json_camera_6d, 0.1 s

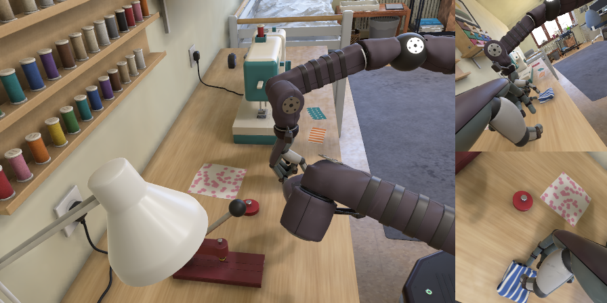R 210 83 1014, 65 71 27, -71 44 55, 6, tips 15 25 139, 15 59 140, 7 35 80, -9 32 70, -22 31 62. L 195 137 839, 22 55 80, 2 82 -57, 10, tips 15 -23 140, 16 -61 141, 7 -35 80, -9 -32 70, -22 -32 63. Camera 674, -8 -83 -55
{"right": {"position": [0.210, 0.083, 1.014], "rotation": [-0.272, 0.548, -0.791, -0.710, 0.440, 0.549], "gripper": 0.006, "thumb": [0.015, 0.025, 0.139], "index": [0.015, 0.059, 0.140], "middle": [0.007, 0.035, 0.080], "ring": [-0.009, 0.032, 0.070], "little": [-0.022, 0.031, 0.062]}, "left": {"position": [0.195, 0.137, 0.839], "rotation": [0.975, -0.143, -0.172, 0.020, 0.821, -0.570], "gripper": 0.010, "thumb": [0.015, -0.023, 0.140], "index": [0.016, -0.061, 0.141], "middle": [0.007, -0.035, 0.080], "ring": [-0.009, -0.032, 0.070], "little": [-0.022, -0.032, 0.063]}}

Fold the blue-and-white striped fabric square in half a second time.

{"right": {"position": [0.196, 0.070, 1.010], "rotation": [-0.272, 0.549, -0.790, -0.840, 0.265, 0.473], "gripper": 0.006, "thumb": [0.015, 0.025, 0.139], "index": [0.015, 0.058, 0.140], "middle": [0.006, 0.035, 0.079], "ring": [-0.009, 0.032, 0.069], "little": [-0.022, 0.031, 0.062]}, "left": {"position": [0.195, 0.137, 0.839], "rotation": [0.975, -0.143, -0.171, 0.020, 0.821, -0.570], "gripper": 0.011, "thumb": [0.015, -0.023, 0.140], "index": [0.015, -0.061, 0.141], "middle": [0.007, -0.035, 0.079], "ring": [-0.009, -0.032, 0.070], "little": [-0.022, -0.032, 0.063]}}
